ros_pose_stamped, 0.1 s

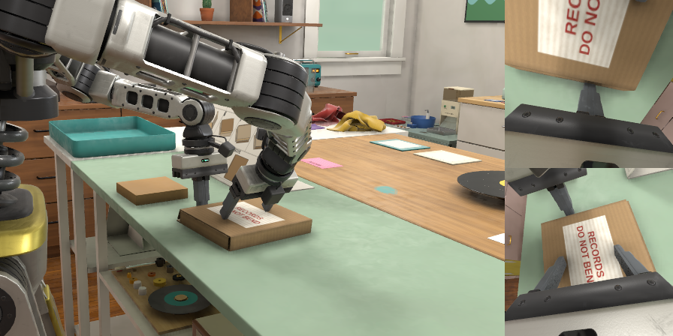R 434 141 45, -14 63 -76, 98 22 0, 89. L 376 261 15, 3 -10 -99, -97 -24 0, 0. Base. Camera 37 -927 402, 35 91 -23, 94 -35 2
right_pose: {position: {x: 0.4337, y: 0.1414, z: 0.0455}, orientation: {x: -0.586, y: -0.733, z: -0.216, w: 0.270}}
right_gripper: {position: 0.0895}
left_pose: {position: {x: 0.3758, y: 0.2608, z: 0.0152}, orientation: {x: 0.787, y: -0.614, z: 0.043, w: 0.032}}
left_gripper: {position: 0.0000}
base: {forward: 0.0000, left: 0.0000, turn_left: 0.000}

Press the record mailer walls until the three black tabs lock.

right_pose: {position: {x: 0.4296, y: 0.1446, z: 0.0373}, orientation: {x: -0.586, y: -0.734, z: -0.213, w: 0.270}}
right_gripper: {position: 0.0896}
left_pose: {position: {x: 0.3780, y: 0.2546, z: 0.0151}, orientation: {x: 0.785, y: -0.616, z: 0.051, w: 0.037}}
left_gripper: {position: 0.0005}
base: {forward: 0.0001, left: 0.0000, turn_left: 0.000}
